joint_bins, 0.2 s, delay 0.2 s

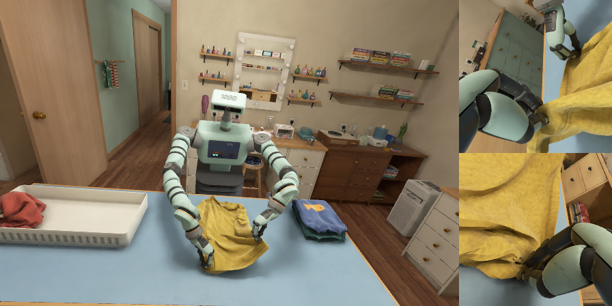R joints 85 26 -49 38 96 -64 -20, 735 -86 814, 11 -7 -99, 57 82 0, 0, tips 14 37 102, 18 47 105, 2 41 103. L joints 83 36 -35 59 97 -78 -12, 719 110 934, 21 -1 -98, -49 86 -11, 0, tips 15 -41 101, 19 -50 106, 4 -44 104. Torso joints 161. Base. Camera 1271 -110 1514, -91 12 -41, 8 99 11

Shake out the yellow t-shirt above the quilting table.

130 134 128 139 129 121 139 0 128 128 128 128 128 128 128 128 128 128 128 128 129 128 128 129 0 128 128 128 128 128 128 128 128 128 128 128 128 128
